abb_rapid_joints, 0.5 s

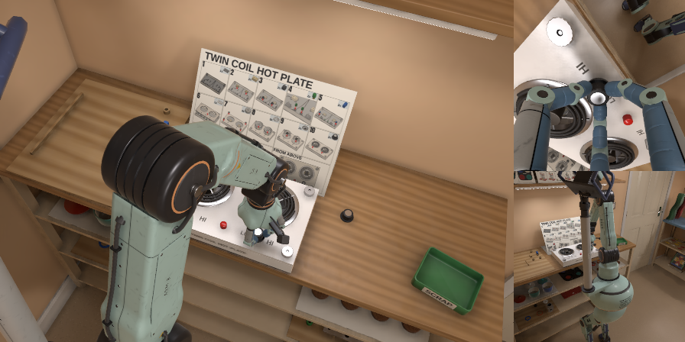R joints 14 5 131 3 36 -129, 323 -80 92, 1 0 -100, -39 92 0, 20, tips 0 -19 145, 14 8 144, -16 11 146. Torso joints 275. Base. Camera -177 -218 1030, 57 17 -80, 35 -94 5
MoveAbsJ [13.7,4.7,130.8,3.5,36.3,-129.1], vmax, fine, tool0;
g_MoveTo 20.2;
Set_thumb [0.0,-18.6,145.0];
Set_index [14.2,7.8,144.2];
Set_middle [-16.4,10.7,145.8];
Set_torso [274.7];
Set_base [0.0,0.0,0.0];

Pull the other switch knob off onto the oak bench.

MoveAbsJ [13.8,1.8,129.5,3.1,40.4,-128.8], vmax, fine, tool0;
g_MoveTo 5.8;
Set_thumb [0.0,1.6,133.5];
Set_index [-7.4,-3.5,129.4];
Set_middle [8.5,-7.2,126.8];
